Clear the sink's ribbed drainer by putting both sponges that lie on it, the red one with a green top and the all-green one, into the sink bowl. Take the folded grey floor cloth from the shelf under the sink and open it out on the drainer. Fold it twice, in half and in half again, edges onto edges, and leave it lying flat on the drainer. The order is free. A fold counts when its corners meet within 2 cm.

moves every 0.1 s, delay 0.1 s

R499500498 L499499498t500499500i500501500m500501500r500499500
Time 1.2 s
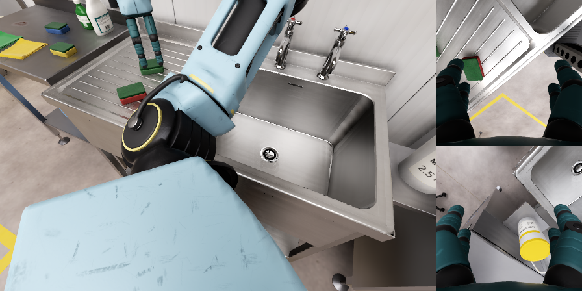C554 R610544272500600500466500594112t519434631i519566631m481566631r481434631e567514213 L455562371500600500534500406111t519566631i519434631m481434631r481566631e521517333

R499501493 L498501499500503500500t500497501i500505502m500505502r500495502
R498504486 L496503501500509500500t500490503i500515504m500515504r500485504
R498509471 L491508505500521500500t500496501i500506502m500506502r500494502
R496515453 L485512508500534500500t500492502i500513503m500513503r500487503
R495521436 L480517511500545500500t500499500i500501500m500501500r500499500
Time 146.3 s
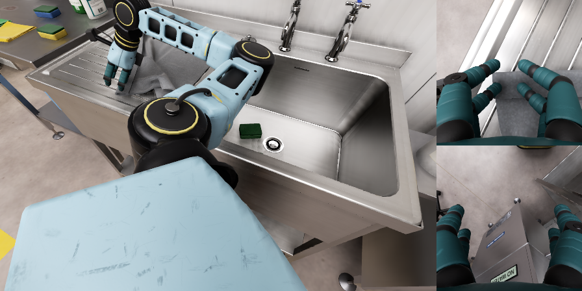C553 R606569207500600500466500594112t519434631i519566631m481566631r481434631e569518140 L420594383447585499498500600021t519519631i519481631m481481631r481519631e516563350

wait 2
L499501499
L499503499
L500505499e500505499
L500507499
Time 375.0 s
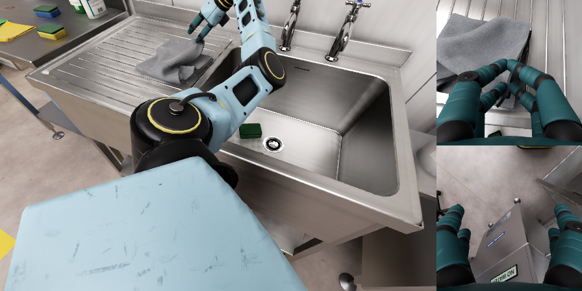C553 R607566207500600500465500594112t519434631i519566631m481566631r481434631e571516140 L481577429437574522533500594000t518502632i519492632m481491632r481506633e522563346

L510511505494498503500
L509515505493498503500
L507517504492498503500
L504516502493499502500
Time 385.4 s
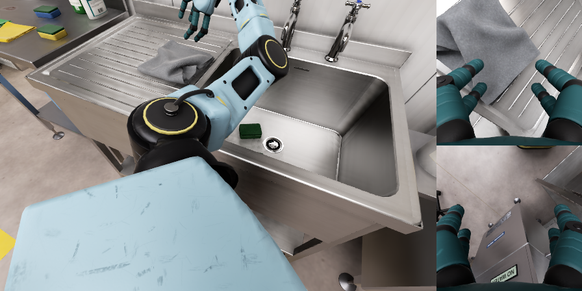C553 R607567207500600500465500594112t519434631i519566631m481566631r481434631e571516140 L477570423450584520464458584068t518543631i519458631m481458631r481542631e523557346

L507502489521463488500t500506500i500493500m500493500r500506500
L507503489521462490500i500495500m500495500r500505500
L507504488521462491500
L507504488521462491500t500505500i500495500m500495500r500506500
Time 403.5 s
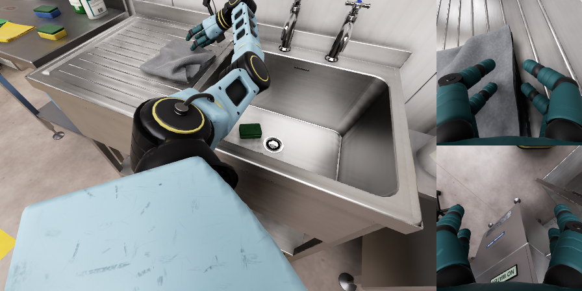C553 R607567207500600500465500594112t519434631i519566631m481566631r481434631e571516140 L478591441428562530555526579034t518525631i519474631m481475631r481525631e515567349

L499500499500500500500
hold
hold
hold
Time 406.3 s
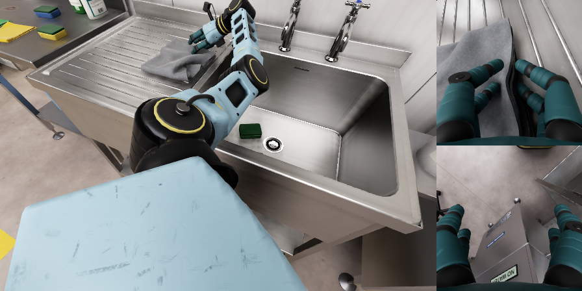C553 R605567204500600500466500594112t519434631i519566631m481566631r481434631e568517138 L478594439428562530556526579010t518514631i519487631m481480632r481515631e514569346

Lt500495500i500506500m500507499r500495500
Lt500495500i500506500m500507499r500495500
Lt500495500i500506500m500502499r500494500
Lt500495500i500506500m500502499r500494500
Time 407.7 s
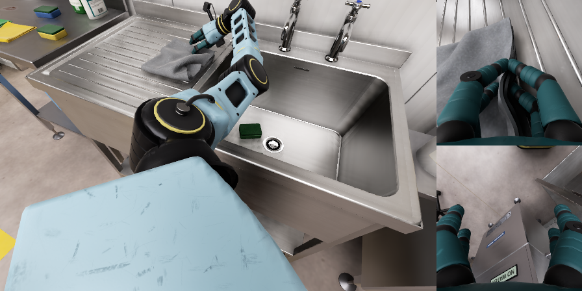C553 R605567204500600500466500594112t519434631i519566631m481566631r481434631e568517138 L478594439428562530556526579000t518504632i519494633m481482632r481504632e514569346

L498486498
L496479497
L496477497
L496480497
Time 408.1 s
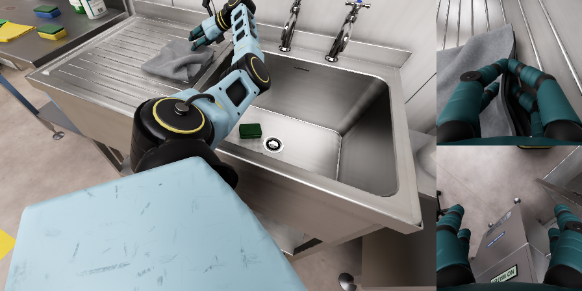C553 R607567207500600500465500594112t519434631i519566631m481566631r481434631e571516140 L478589440428563530555526579000t518504632i519494633m481482632r481504632e516567348

L497486498
L498492498
hold
hold
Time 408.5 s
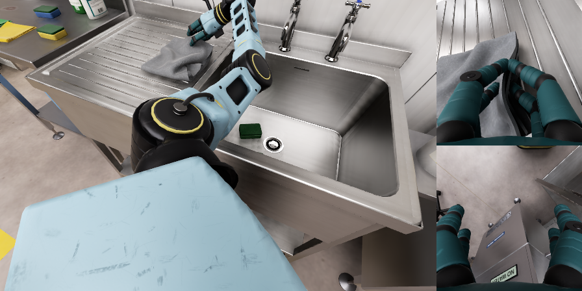C553 R605567204500600500466500594112t519434631i519566631m481566631r481434631e568517137 L477586438428563530556526579000t518504632i519494633m481482632r481504632e515566346

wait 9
L499496497
L497492495501499499500
L494486492502499499500
L491480488502499498500
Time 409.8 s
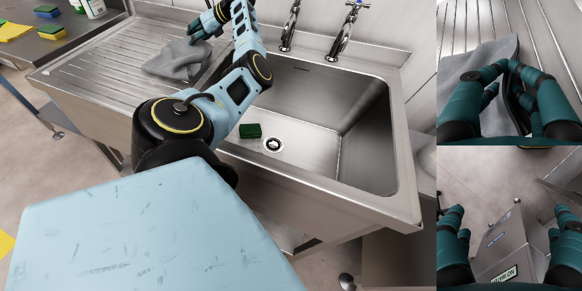C553 R607567207500600500465500594112t519434631i519566631m481566631r481434631e571516140 L476584439428563530555525580000t518504632i519494633m481482632r481504632e517566348

L489475486502498497500
L488472484503498497500
L487471482503498497500
L487471481502498497500
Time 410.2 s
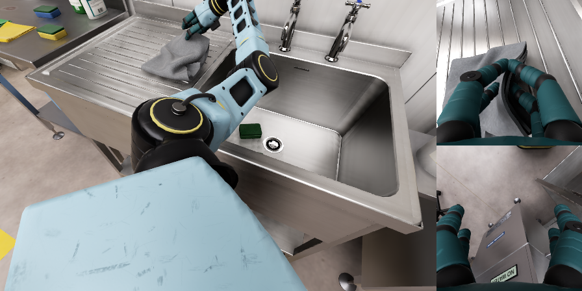C553 R607567207500600500465500594112t519434631i519566631m481566631r481434631e571516140 L473576435430564531555521581000t518504632i519494633m481482632r481504632e520566346

L487472481502498498500
L488475483502498498500
L489480486
L492485489501499499500
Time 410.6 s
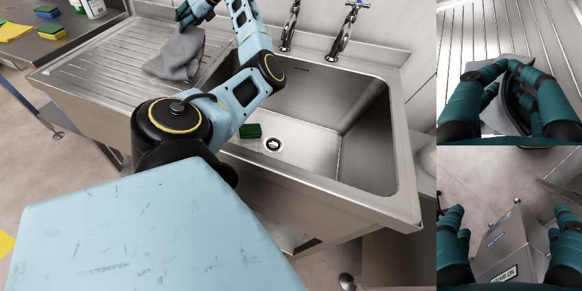C553 R607567207500600500465500594112t519434631i519566631m481566631r481434631e571516140 L470568430431565531554518582000t518504632i519494633m481482632r481504632e523564345

L495491493
hold
hold
hold
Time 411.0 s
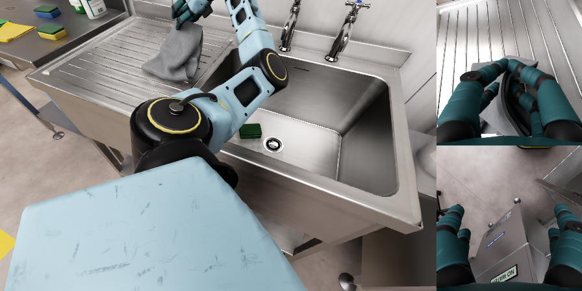C553 R605567204500600500466500594112t519434631i519566631m481566631r481434631e568517137 L468567427431565532554517582000t518504632i519494633m481482632r481504632e522564342

hold
hold
hold
hold
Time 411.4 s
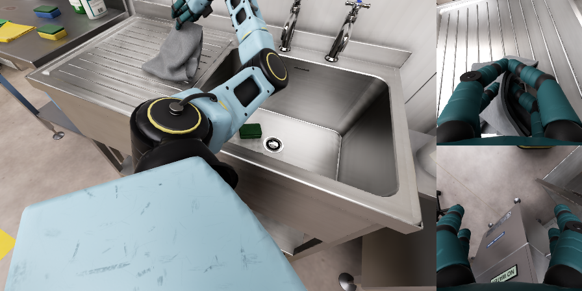C553 R607567207500600500465500594112t519434631i519566631m481566631r481434631e571516140 L468566428431565531553517583000t518504632i519494633m481482632r481504632e523563345

hold
L498496497500499499500
L496493495501499499500
L493487491
L490481488502499499500
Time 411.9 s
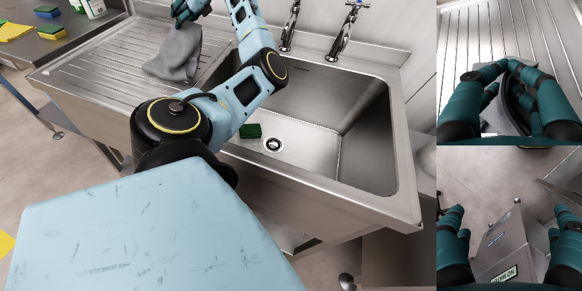C553 R607567207500600500465500594112t519434631i519566631m481566631r481434631e571516140 L468565427431566531553517583000t518504632i519494633m481482632r481504632e524563345

L487477485502498499500
L485474483502498498500e500494501
L484474482502498498500
L483474481503498498500
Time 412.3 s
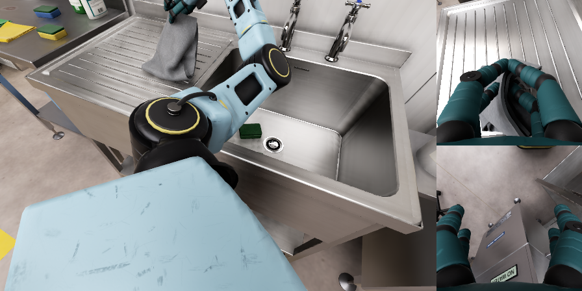C553 R607567207500600500465500594112t519434631i519566631m481566631r481434631e571516140 L464557423432566531552514584000t518504632i519494633m481482632r481504632e524561345

L482475480
L482475479503498499500
L483477479502498499500
L484478481502498499500
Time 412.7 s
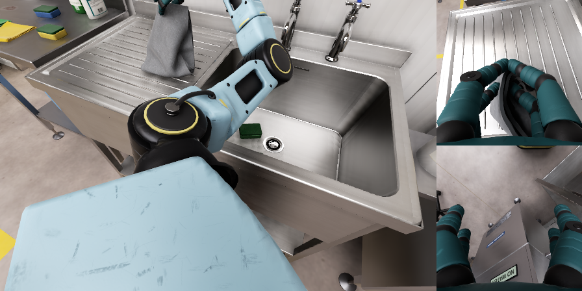C553 R607567207500600500465500594112t519434631i519566631m481566631r481434631e571516140 L458550417433567532551510586000t518504632i519494633m481482632r481504632e524558345

L486483484502498499500
L489487488
hold
hold
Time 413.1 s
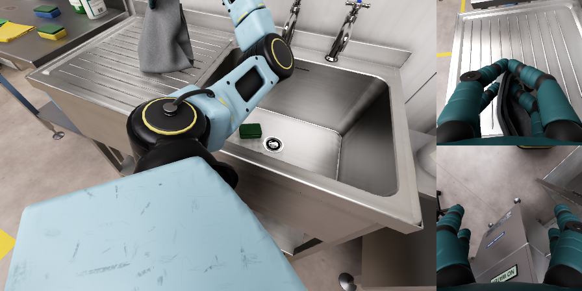C553 R605567204500600500466500594112t519434631i519566631m481566631r481434631e568517137 L455546411433567533550509586000t518504632i519494633m481482632r481504632e523556343

hold
hold
hold
hold
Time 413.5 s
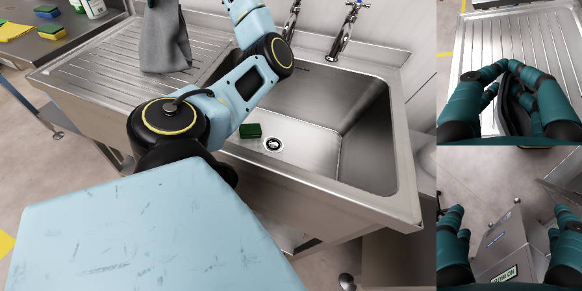C553 R608567207500600500465500594112t519434631i519566631m481566631r481434631e571516140 L455545413433567532549509587000t518504632i519494633m481482632r481504632e524556345

hold
hold
hold
hold
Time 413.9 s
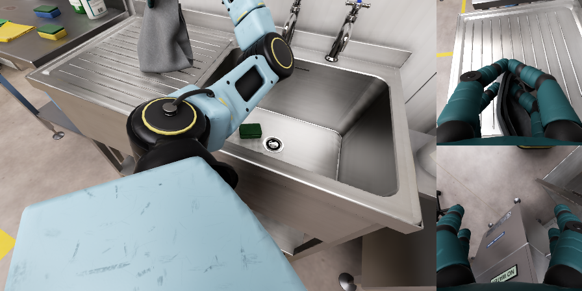C553 R605567204500600500466500594112t519434631i519566631m481566631r481434631e568517137 L454545411433567532550509586000t518504632i519494633m481482632r481504632e523556343

hold
hold
hold
hold
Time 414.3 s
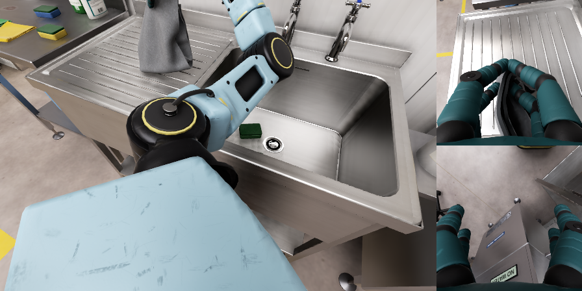C553 R605567204500600500466500594112t519434631i519566631m481566631r481434631e568517137 L454545411433567532550509586000t518504632i519494633m481482632r481504632e523556343

hold
hold
hold
hold
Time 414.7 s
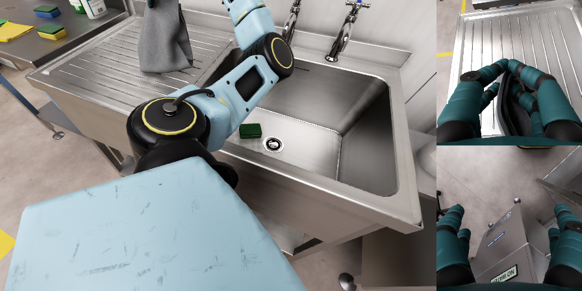C553 R605567204500600500466500594112t519434631i519566631m481566631r481434631e568517137 L454546411433567532550509586000t518504632i519494633m481482632r481504632e523556343

hold
hold
hold
hold
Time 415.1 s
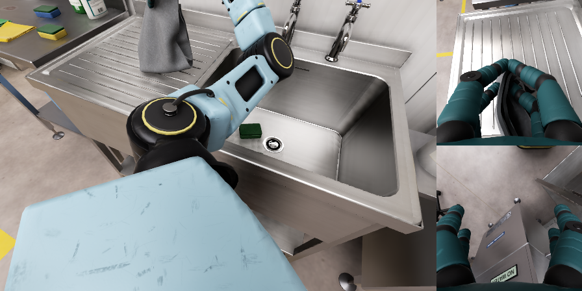C553 R605567204500600500466500594112t519434631i519566631m481566631r481434631e568517137 L454545411433567532550509586000t518504632i519494633m481482632r481504632e523556343

hold
hold
hold
hold
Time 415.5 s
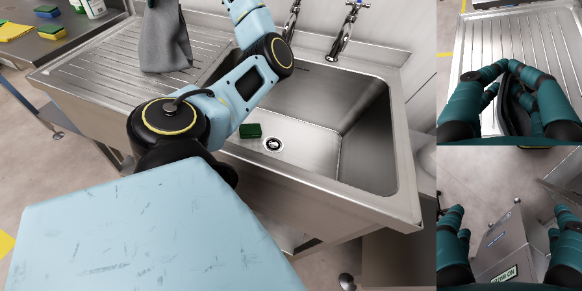C553 R605567204500600500466500594112t519434631i519566631m481566631r481434631e568517137 L454546411433567532550509586000t518504632i519494633m481482632r481504632e523556343

hold
hold
hold
hold
hold
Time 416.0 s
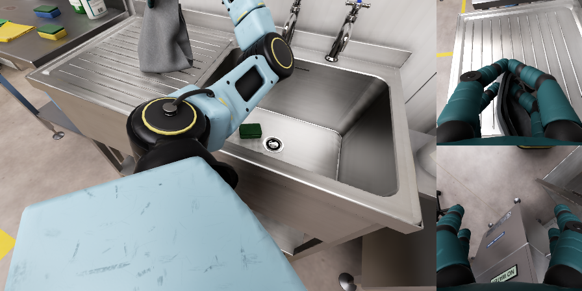C553 R605567204500600500466500594112t519434631i519566631m481566631r481434631e568517137 L454546411433567532550509586000t518504632i519494633m481482632r481504632e523556343

hold
hold
hold
hold
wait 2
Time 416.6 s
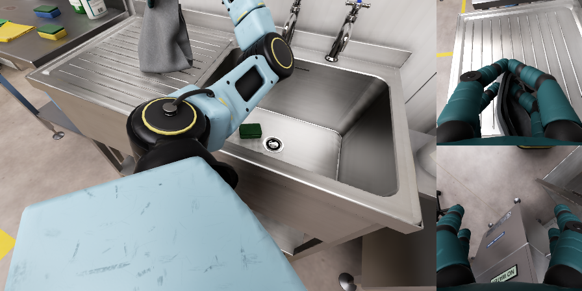C553 R605567204500600500466500594112t519434631i519566631m481566631r481434631e568517137 L454546411433567532550509586000t518504632i519494633m481482632r481504632e523556343

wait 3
L497497495500499499500
L493495491501499499500
L486492483501498499500
L480489477502497499500
L475488471502496499500
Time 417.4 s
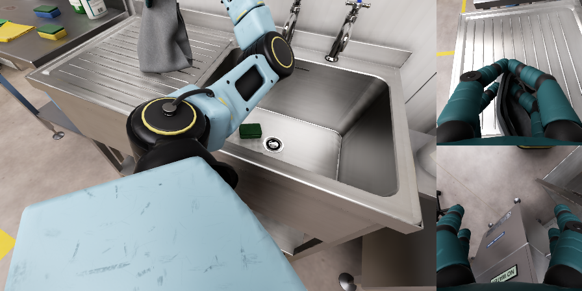C553 R607567207500600500465500594112t519434631i519566631m481566631r481434631e571516140 L452544410433567532548508587000t518504632i519494633m481482632r481504632e524555345

L473488468502496499500
L474492467
L475497468
L477502470e498505501
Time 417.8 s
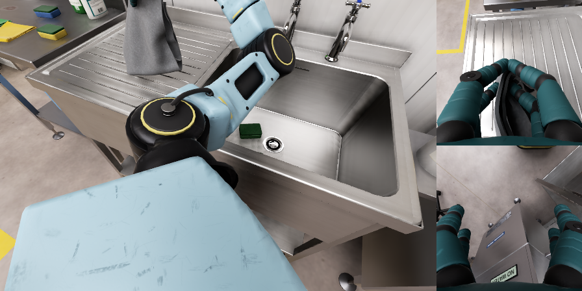C553 R605567204500600500466500594112t519434631i519566631m481566631r481434631e568517137 L444541399433567531546505588000t518504632i519494633m481482632r481504632e523554343

L478506473500499500500
L486512486
L495516500
L503518513
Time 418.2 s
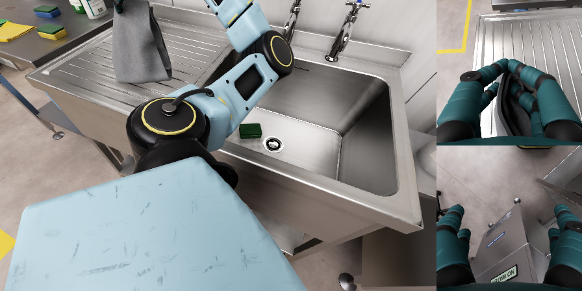C553 R605567204500600500466500594112t519434631i519566631m481566631r481434631e568517138 L438543392433567531546505589000t518504632i519494633m481482632r481504632e523557343

L508519520499500501500
L511517525498500501500
L513516527497500501500
L514515529497501501500
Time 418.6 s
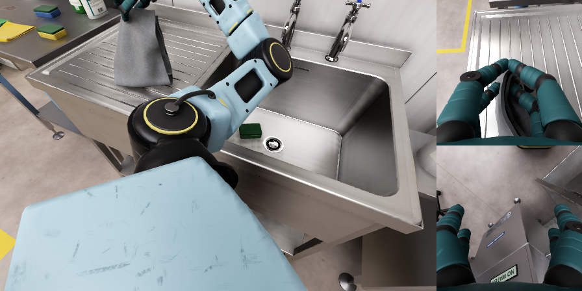C553 R605567204500600500466500594112t519434631i519566631m481566631r481434631e568517138 L441549399432567530545507589000t518504632i519494633m481482632r481504632e523560343

L514516529497501501500
L514516529497501502500
L513518528497501502500
L513519527497501502500
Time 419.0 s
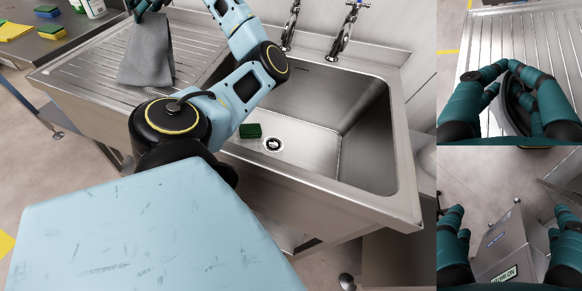C553 R605567204500600500466500594112t519434631i519566631m481566631r481434631e568517137 L445554408431567528546511588000t518504632i519494633m481482632r481504632e522561344

L512520526497501501500
L512521525497501501500
L512522525497502501500
L512522524497502502500
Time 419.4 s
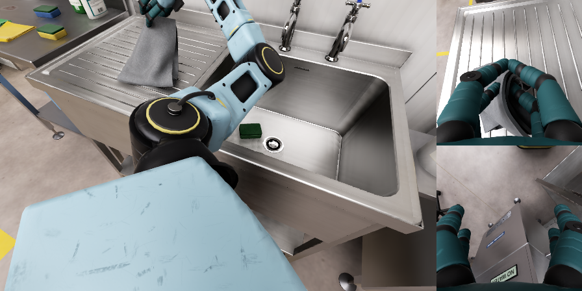C553 R605567204500600500466500594112t519434631i519566631m481566631r481434631e568517137 L449561417430566525546515588000t518504632i519494633m481482632r481504631e520562345

L512523523497502502500
L511523521497501502500
L510522520497501502500
L509521518497501501500
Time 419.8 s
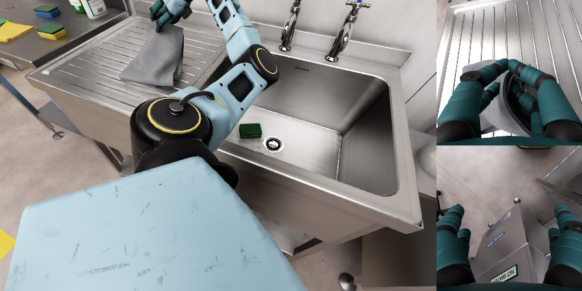C553 R605567204500600500466500594112t519434631i519566631m481566631r481434631e568517137 L453569424428566524547519586000t518504632i519494633m481482632r481504631e517564346

L508521515497501501500
L507517511497501501500
L504512508
L503506504
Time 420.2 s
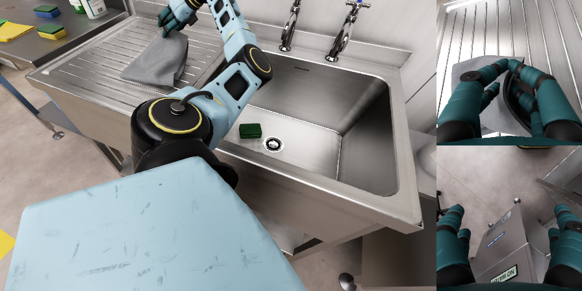C553 R608567207500600500465500594112t519434631i519566631m481566631r481434631e571516140 L456575431427565521546523586000t518504632i519494633m481482632r481504631e515564350

hold
hold
hold
L499499499
hold
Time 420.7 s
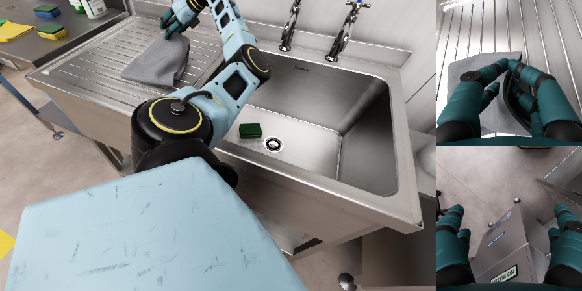C553 R608567207500600500465500594112t519434631i519566631m481566631r481434631e571516140 L456576432427565521546524585000t518504632i519494633m481482632r481504631e515564350

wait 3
L500501500
L500503501500499500500
L500508504500498500500
L500512506501497500500
L500515508501496499500
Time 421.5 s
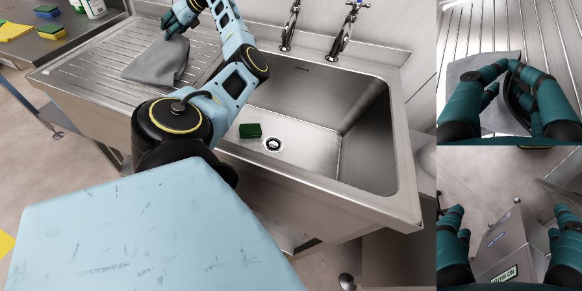C553 R605567204500600500466500594112t519434631i519566631m481566631r481434631e568517137 L456578431427565521546524586000t518504632i519494633m481482632r481504631e512564348

L500517509502496499500
L500517508502496499500
L500516507
L500515506501497500500
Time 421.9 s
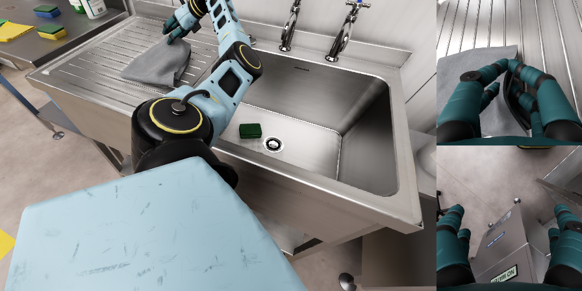C553 R607567207500600500465500594112t519434631i519566631m481566631r481434631e571516140 L457583436426565518541522588000t518504632i519494633m481482632r481504631e509563352

L500513505501497499500
L500510504
L500507502
hold
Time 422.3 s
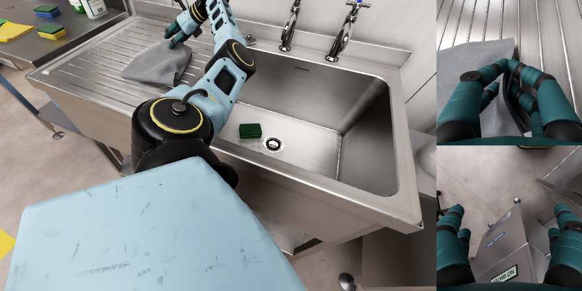C553 R607567207500600500465500594112t519434631i519566631m481566631r481434631e571516140 L457587438426565516539521590000t518504632i519494633m481482632r481504631e506563353

hold
L500500499
hold
hold
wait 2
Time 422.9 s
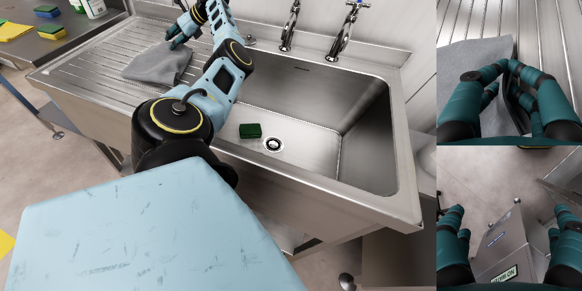C553 R608567207500600500465500594112t519434631i519566631m481566631r481434631e571516140 L457588438426566517539521590000t518504632i519494633m481482632r481504631e506563354

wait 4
L499502499
L499505499500499500500
L499507500
L499507500
hold
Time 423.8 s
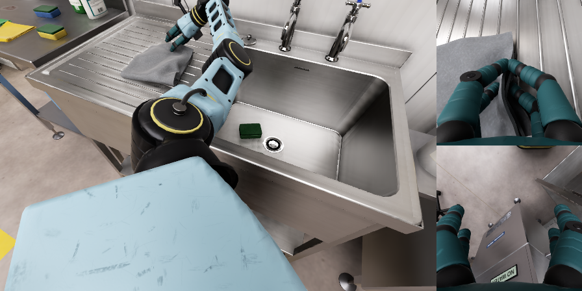C553 R608567207500600500465500594112t519434631i519566631m481566631r481434631e571516140 L457590438426566516538521590000t518504632i519494633m481482632r481504631e505563354

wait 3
Lt500487493i500523487m500521491r500483490
Lt500498497i500509494m500512496r500495496
Lt500511499i500493497m500502499r500510499
Lt500514499i500487498m500499499r500514500
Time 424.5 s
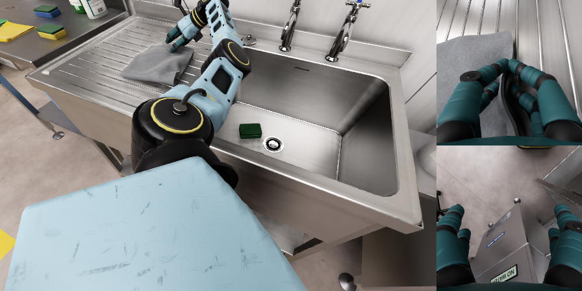C553 R605567204500600500466500594112t519434631i519566631m481566631r481434631e568517137 L457591437426566516539521590000t518506631i519494632m481482632r481506631e504563352

Lr500513500
Lm500498500r500510500
Lr500503500
hold
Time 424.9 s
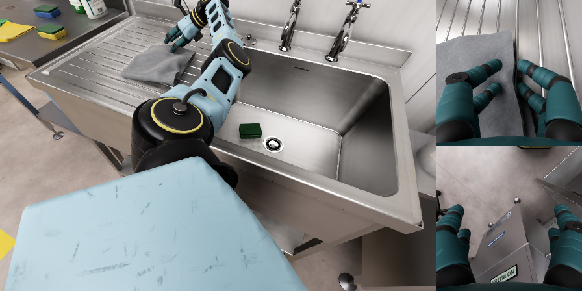C553 R608567207500600500465500594112t519434631i519566631m481566631r481434631e571516140 L457591438426566516538521590020t518519631i519482631m481481631r481520631e505563354

L500499499501500501500t500503500i500497500m500496500r500501500
Lr500501500
L501499500502500500500
L502498502503501500500
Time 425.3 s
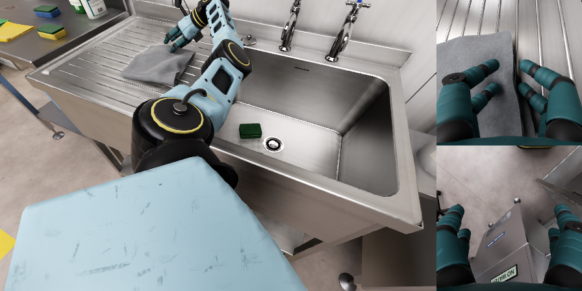C553 R608567207500600500465500594112t519434631i519566631m481566631r481434631e571516140 L457591439426565516538520590026t518521631i519479631m481478631r481521631e505563354

L503497503504502500500t500504500i500496500m500495500r500504500
L503495504505502500500i500496500m500496500
L503493503505502500500m500498500
L502490503505502500500
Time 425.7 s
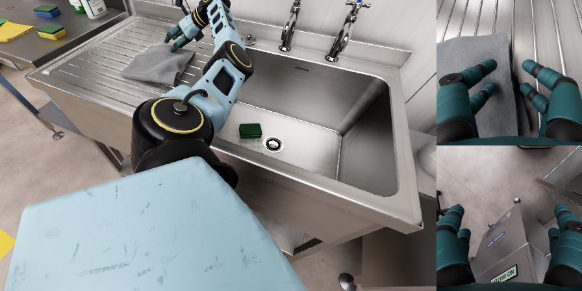C553 R608567207500600500465500594112t519434631i519566631m481566631r481434631e571516140 L458590440426564521539516590033t518525631i519476631m481474631r481524631e506564353

L502486501505502500500t500503500i500497500m500498500r500503500
L503481498i500497500
L504476495t500505500i500495500m500496500r500505500
L504472491
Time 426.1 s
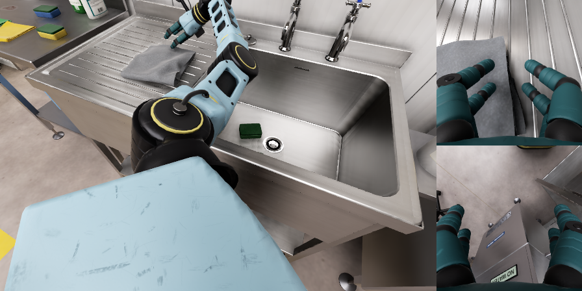C554 R606568204500600500466500594112t519434631i519566631m481566631r481434631e569518137 L459586438427563525542513590039t518528631i519472631m481472631r481527631e508565349

L505472488502499499500t500505500i500495500m500495500r500506500
L506474484503498497500i500496500r500504500
L506479484503497496500e513499494
L505484486503497496500
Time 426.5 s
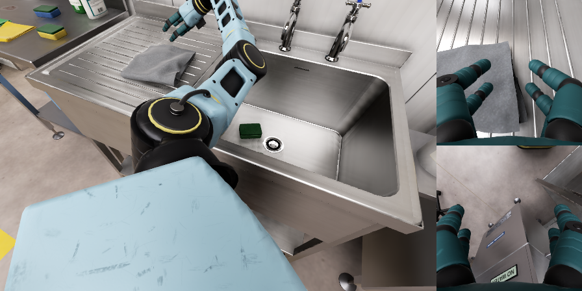C553 R608567207500600500465500594112t519434631i519566631m481566631r481434631e571516140 L461577437428565525540509591049t518533631i519468631m481468631r481532631e514562350

L503490490502497497500
hold
hold
hold
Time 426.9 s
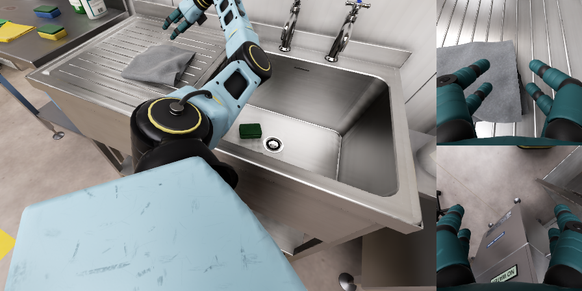C553 R605567204500600500466500594112t519434631i519566631m481566631r481434631e568517137 L462575433429566525539507592049t518533631i519467631m481468631r481533631e514563348

hold
L500498498502497498500i500499500m500499500r500501500
L501498498505494496500t500505500i500495500m500495500r500505500
L503497496511487491500
L504497495516480487500m500496500
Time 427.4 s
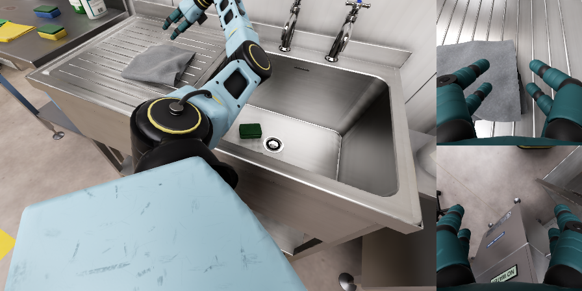C553 R607567207500600500465500594112t519434631i519566631m481566631r481434631e571516140 L462575434430567524535503594054t518536631i519465631m481465631r481535631e515561350

L505496494520475484500t500501500
L505496494522472482500t500505500i500494500m500494500r500506500
L506496493523471481500i500495500r500505500
L506496493524470480500m500496500
